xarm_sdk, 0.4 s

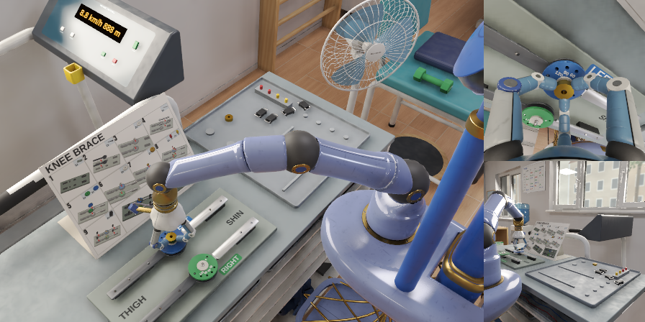R 488 437 56, 0 1 -100, 2 -100 -1, 25, tips 0 -21 132, 17 10 132, -18 10 132. Base. Camera -133 888 1138, 44 -53 -72, -76 -65 1
arm.set_servo_cartesian([487.6, 436.8, 56.2, -179.7, 0.1, 1.2])
arm.set_gripper_position(149)
arm.move_thumb(0.0, -21.1, 132.0)
arm.move_index(17.4, 9.9, 132.4)
arm.move_middle(-17.6, 10.1, 131.9)
base.move(0.0, 0.0, 0.0)

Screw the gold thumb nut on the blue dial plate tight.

arm.set_servo_cartesian([487.0, 436.4, 55.9, -179.7, 0.1, -4.1])
arm.set_gripper_position(60)
arm.move_thumb(0.0, -17.2, 130.1)
arm.move_index(10.6, 6.6, 128.5)
arm.move_middle(-13.4, 7.8, 129.2)
base.move(-0.1, 0.0, 0.0)
